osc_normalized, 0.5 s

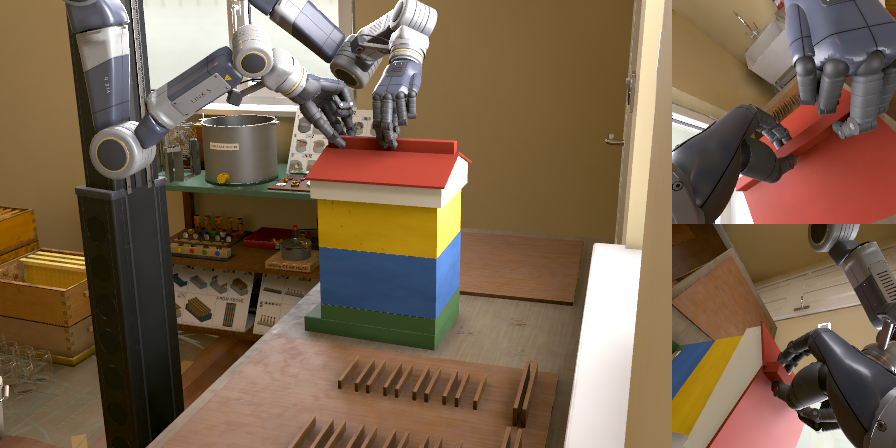R 427 37 349, 53 18 -83, -14 98 13, 14, tips 15 31 124, 24 59 125, 6 61 125, -10 42 56, -21 41 51. L 517 53 352, 8 -4 -100, -15 99 -5, 12, tips 16 -34 124, 23 -61 125, 6 -61 125, -10 -43 56, -22 -42 51. Base. Camera 1162 -1163 605, -51 81 -28, 85 53 -2

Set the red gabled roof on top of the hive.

[-0.001, 0.001, -0.013, 0.000, 0.000, 0.000, 1.00, -0.008, -0.052, 0.018, 0.005, 0.023, 0.003, 0.002, 0.019, 0.010, 0.000, 0.000, 0.000, 0.000, 0.000, 0.000, -0.001, 0.000, -0.022, 0.000, 0.000, 0.000, 1.00, -0.008, 0.150, 0.081, 0.013, -0.076, 0.028, 0.002, -0.072, 0.039, 0.000, 0.000, 0.000, 0.000, 0.000, 0.000, 0.000, 0.000, 0.000]
